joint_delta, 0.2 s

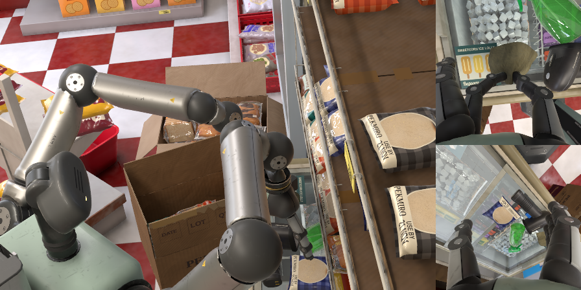R joints -14 142 46 113 -83 54 56, 411 -262 994, 0 0 -100, 0 100 0, 126, tips 0 -75 145, 23 74 147, 0 74 147, -23 74 147. L joints 134 8 -121 89 -41 32 -144, 593 -74 903, 22 -34 -92, -84 -54 -1, 5, tips 0 14 146, 23 -90 139, 0 -9 144, -23 -104 128. Torso joints 478. Camera -379 -1018 2109, 52 60 -61, 69 -71 -11

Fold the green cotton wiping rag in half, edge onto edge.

L503496506503482492537495t500497499i500500500m500506497r500500500
